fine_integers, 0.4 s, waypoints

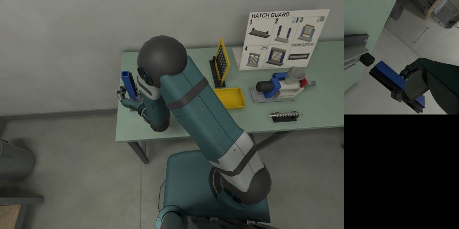R 437 403 163, 97 23 -7, -23 97 -2, 34, tips 15 20 124, 21 68 126, 4 68 125. Base. Camera 2 178 800, 44 3 -90, 8 -100 0
43742,40338,16297,-2021,16312,1653,3378,1541,1965,12440,2137,6841,12557,431,6844,12468,0,0,0

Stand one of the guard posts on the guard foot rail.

43609,40148,15783,-2011,16306,1644,1921,1596,4208,11928,2024,5479,12148,448,5876,12101,-13,0,3
